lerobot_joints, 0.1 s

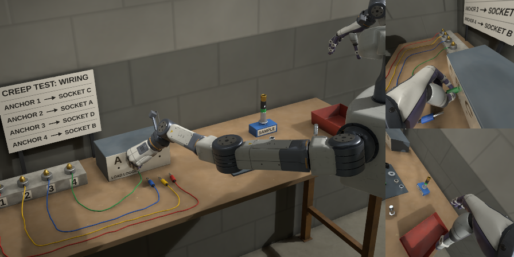R joints 13 85 41 113 92 -107 21, 369 -459 359, 0 0 -100, 100 0 0, 96, tips 15 -12 123, 21 106 124, 4 106 125, -13 107 122, -28 104 102. L joints 80 19 -85 37 42 -57 109, 846 288 58, 46 -21 -86, -41 -91 0, 1, tips 14 -35 124, 17 -58 126, 6 -45 62, -10 -43 56, -22 -42 51. Torso joints 655. Base. Camera -373 1425 1022, 57 -69 -45, -79 -62 -4
{"right_j1.pos": 13.3, "right_j2.pos": 84.9, "right_j3.pos": 40.7, "right_j4.pos": 113.3, "right_j5.pos": 92.4, "right_j6.pos": -107.3, "right_j7.pos": 20.9, "right_grip.pos": 100, "right_thumb_x.pos": 14.9, "right_thumb_y.pos": -12.0, "right_thumb_z.pos": 123.1, "right_index_x.pos": 21.1, "right_index_y.pos": 105.7, "right_index_z.pos": 124.2, "right_middle_x.pos": 3.9, "right_middle_y.pos": 106.2, "right_middle_z.pos": 125.3, "right_ring_x.pos": -12.5, "right_ring_y.pos": 106.7, "right_ring_z.pos": 121.6, "right_little_x.pos": -28.1, "right_little_y.pos": 104.4, "right_little_z.pos": 102.2, "left_j1.pos": 80.0, "left_j2.pos": 18.8, "left_j3.pos": -85.4, "left_j4.pos": 36.5, "left_j5.pos": 42.0, "left_j6.pos": -56.8, "left_j7.pos": 108.8, "left_grip.pos": 1, "left_thumb_x.pos": 13.9, "left_thumb_y.pos": -35.0, "left_thumb_z.pos": 124.2, "left_index_x.pos": 16.7, "left_index_y.pos": -57.9, "left_index_z.pos": 125.5, "left_middle_x.pos": 6.4, "left_middle_y.pos": -44.6, "left_middle_z.pos": 62.4, "left_ring_x.pos": -10.1, "left_ring_y.pos": -43.3, "left_ring_z.pos": 55.8, "left_little_x.pos": -21.9, "left_little_y.pos": -41.8, "left_little_z.pos": 51.0, "t1.pos": 654.6, "forward.pos": 0.0, "left.pos": 0.0, "turn_left.pos": 0.0}

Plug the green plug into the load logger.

{"right_j1.pos": 13.2, "right_j2.pos": 85.0, "right_j3.pos": 40.6, "right_j4.pos": 113.3, "right_j5.pos": 92.4, "right_j6.pos": -107.2, "right_j7.pos": 20.9, "right_grip.pos": 100, "right_thumb_x.pos": 14.9, "right_thumb_y.pos": -11.9, "right_thumb_z.pos": 123.1, "right_index_x.pos": 21.1, "right_index_y.pos": 105.6, "right_index_z.pos": 124.2, "right_middle_x.pos": 3.9, "right_middle_y.pos": 106.2, "right_middle_z.pos": 125.3, "right_ring_x.pos": -12.6, "right_ring_y.pos": 106.7, "right_ring_z.pos": 121.6, "right_little_x.pos": -28.1, "right_little_y.pos": 104.4, "right_little_z.pos": 102.2, "left_j1.pos": 79.8, "left_j2.pos": 18.8, "left_j3.pos": -85.4, "left_j4.pos": 36.5, "left_j5.pos": 42.1, "left_j6.pos": -56.8, "left_j7.pos": 108.6, "left_grip.pos": 2, "left_thumb_x.pos": 13.9, "left_thumb_y.pos": -32.9, "left_thumb_z.pos": 124.2, "left_index_x.pos": 16.1, "left_index_y.pos": -60.0, "left_index_z.pos": 125.5, "left_middle_x.pos": 6.3, "left_middle_y.pos": -44.7, "left_middle_z.pos": 63.0, "left_ring_x.pos": -10.2, "left_ring_y.pos": -43.5, "left_ring_z.pos": 55.4, "left_little_x.pos": -21.2, "left_little_y.pos": -40.9, "left_little_z.pos": 51.8, "t1.pos": 654.4, "forward.pos": 0.0, "left.pos": 0.0, "turn_left.pos": 0.0}
